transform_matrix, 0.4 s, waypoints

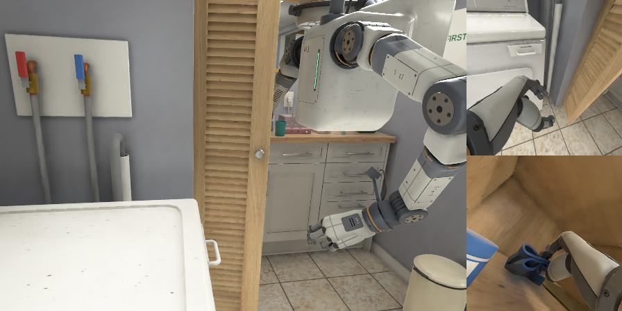R 588 -453 1156, 89 -21 -41, 40 -9 91, 8, tips 13 29 125, 24 51 126, 7 55 128, -10 43 56, -22 42 51. L 96 183 862, -1 -61 -79, -100 0 1, 45, tips 15 -17 124, 24 -77 125, 6 -77 125, -10 -40 66, -21 -39 60. Camera 471 789 1256, -19 -95 -26, -98 19 4
right matrix: 0.226 0.401 0.888 0.588 0.974 -0.091 -0.207 -0.453 -0.003 0.911 -0.411 1.156; gripper: 0.008; thumb: 0.013 0.029 0.125; index: 0.024 0.051 0.126; middle: 0.007 0.055 0.128; ring: -0.010 0.043 0.056; little: -0.022 0.042 0.051
left matrix: 0.006 -1.000 -0.005 0.096 -0.790 -0.002 -0.613 0.183 0.613 0.008 -0.790 0.862; gripper: 0.045; thumb: 0.015 -0.017 0.124; index: 0.024 -0.077 0.125; middle: 0.006 -0.077 0.125; ring: -0.010 -0.040 0.066; little: -0.021 -0.039 0.060

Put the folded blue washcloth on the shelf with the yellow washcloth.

right matrix: 0.225 0.400 0.888 0.562 0.974 -0.090 -0.206 -0.446 -0.002 0.912 -0.411 1.136; gripper: 0.000; thumb: 0.017 0.049 0.120; index: 0.021 0.040 0.122; middle: 0.006 0.043 0.122; little: -0.021 0.042 0.051
left thumb: 0.015 -0.016 0.124; middle: 0.006 -0.078 0.125; little: -0.022 -0.039 0.060
